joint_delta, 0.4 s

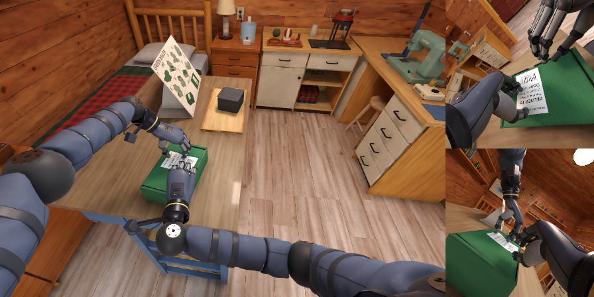R joints 24 5 -69 98 123 84 -101, 528 34 112, 72 -11 -68, 67 -15 73, 17, tips 15 31 124, 21 63 125, 4 63 125, -13 63 122, -28 65 109. L joints 78 6 -94 29 126 -72 -89, 645 44 89, 2 2 -100, 21 98 2, 40, tips 14 -20 124, 21 -74 125, 4 -74 125, -12 -75 122, -28 -77 109. Torso joints 760. Base. Head -12 46. Camera 126 -17 633, 68 -15 -72, -22 -98 0

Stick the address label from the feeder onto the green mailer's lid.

R495472508467530502479501t500500500m500500500r500500500l500500500 L493511502511499504494492t501494500i500503500m500501500r500500500l500500500 B500500500
